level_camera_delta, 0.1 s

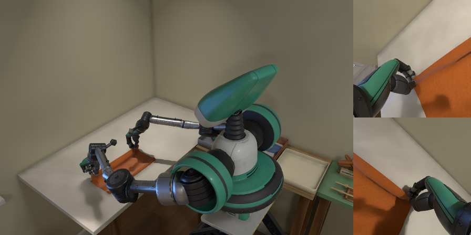R -236 1029 1393, 9 99 -7, -82 12 55, 0, tips 16 45 122, 24 55 124, 6 53 124, -10 43 56, -22 42 51. L -405 1030 1174, 9 99 -7, 76 -11 -64, 0, tips 16 -43 122, 23 -55 124, 5 -54 123, -10 -43 56, -22 -42 51. Base. Camera 1072, 0 51 86, 100 0 0

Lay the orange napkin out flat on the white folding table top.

R493505504500501499500t500507497i499495498m500496498r500500500l501499500 L495505504499500499500t501492497i499505498m500504498r500500500l500500500 B500500500
